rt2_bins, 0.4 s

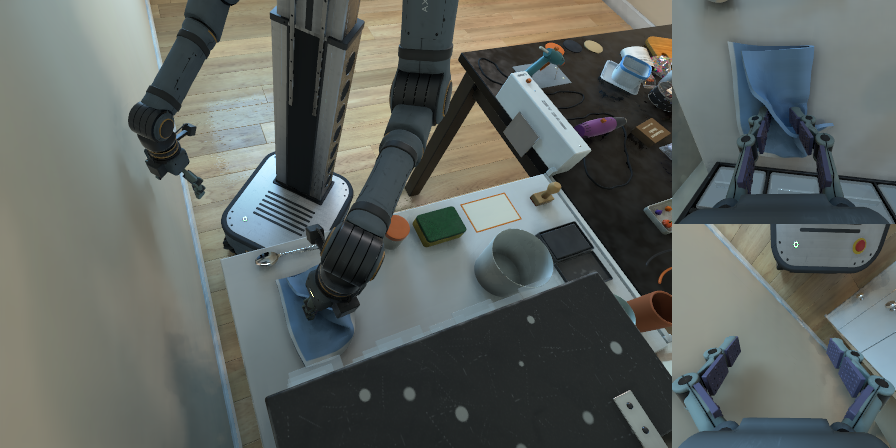R 314 -155 654, 0 0 -100, 0 100 0, 106. L 476 313 822, 5 -5 -100, -77 64 -7, 36. Camera 655 334 1450, -48 -10 -87, -42 90 13

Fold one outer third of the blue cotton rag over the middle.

0 128 128 128 128 128 128 0 129 127 128 127 128 128 158
